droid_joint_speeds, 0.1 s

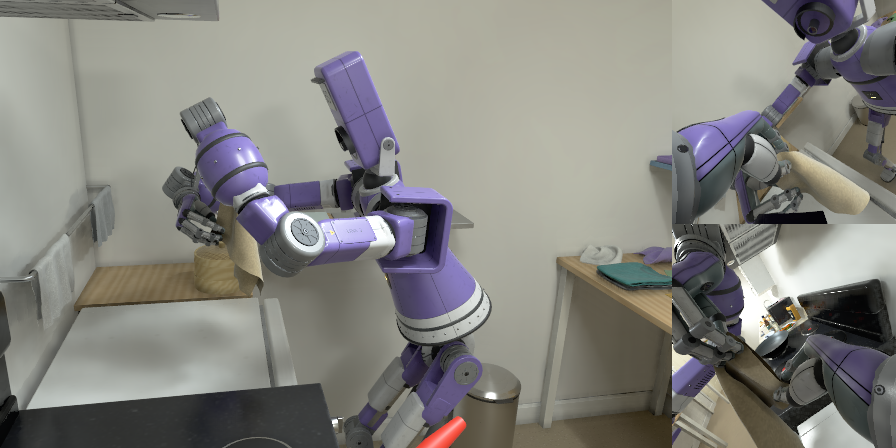R joints 102 19 -60 73 131 -73 14, 461 96 339, -77 47 -43, 51 86 1, 0, tips 15 37 125, 24 48 125, 4 50 126, -13 47 122. L joints 117 39 -47 86 128 -103 -43, 422 115 425, 1 -16 -99, 35 93 -15, 0, tips 15 -44 121, 21 -57 125, 4 -55 124, -13 -53 122. Torso joints 448. Base. Camera 380 1310 724, -15 -95 -29, -99 15 2

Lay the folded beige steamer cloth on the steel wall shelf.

[0.27, -0.09, -0.05, -0.17, -0.20, -0.19, -0.13, 1.00, 0.000, 0.000, 0.000, 0.000, 0.000, 0.000, 0.000, 0.000, 0.000, 0.000, 0.000, 0.000, -0.06, 0.11, 0.11, 0.31, -0.16, 0.20, -0.07, 1.00, 0.000, 0.000, 0.000, 0.000, 0.000, 0.000, 0.000, 0.000, 0.000, 0.000, 0.000, 0.000, 0.000, 0.000, 0.000, 0.00]
